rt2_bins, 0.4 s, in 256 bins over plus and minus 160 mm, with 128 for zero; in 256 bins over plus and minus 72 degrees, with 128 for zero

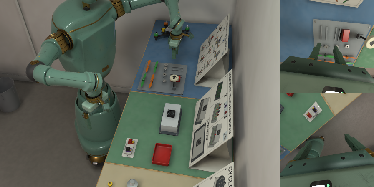R 539 -435 1067, 0 0 -100, 0 -100 0, 110. L 504 255 980, -1 0 -100, 28 -96 -1, 42. Base. Camera 1234 -983 2006, -46 56 -68, 80 60 -4

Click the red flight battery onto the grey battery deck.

0 128 128 128 128 128 128 0 160 82 118 128 128 150 157 128 128 128
